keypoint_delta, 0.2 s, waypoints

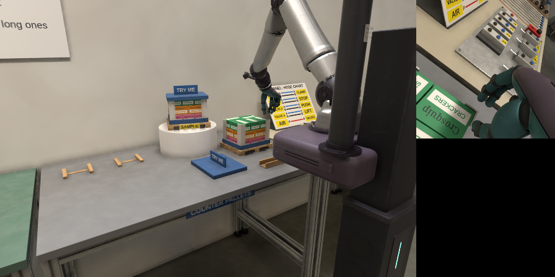R 289 258 1285, -7 100 5, 80 3 60, 27, tips 15 26 125, 24 68 125, 6 68 126, -10 40 66, -21 39 59. Base. Camera 1275, -1 29 96, 100 3 0

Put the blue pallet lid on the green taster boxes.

R459493467498501496506501501t500500500i500500500m500500500r500500500l499500499 B500500500
